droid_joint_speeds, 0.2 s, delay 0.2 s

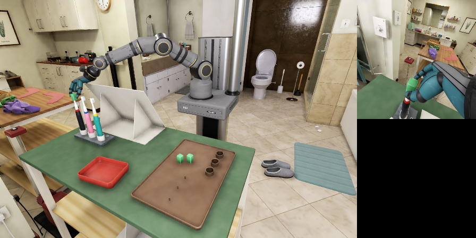R joints 34 50 -22 62 17 22 47, 534 -486 233, 55 -3 -84, 0 -100 3, 21, tips 13 16 104, 13 63 106, 5 36 61. Torso joints 583. Base. Camera 1044 420 507, -78 -46 -43, -49 87 -4

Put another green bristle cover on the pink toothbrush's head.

[-0.22, -0.63, 0.02, 0.51, -0.10, 0.08, -0.15, 0.74, 0.000, 0.000, 0.000, 0.000, 0.000, 0.000, 0.000, 0.000, 0.000, 0.000, 0.000, 0.000, 0.00]
